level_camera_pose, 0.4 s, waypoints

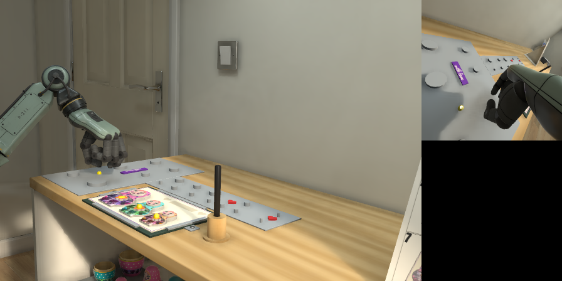R -279 304 1216, 1 100 0, 96 -1 -27, 5, tips 22 39 129, 24 74 131, 8 52 89, -13 49 80. Camera 1140, 0 18 98, 100 -3 0
R430576554501600500596499473005t500500500i500500500m500500500r500500500

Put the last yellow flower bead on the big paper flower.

R423578567500600500595500469004m500500499
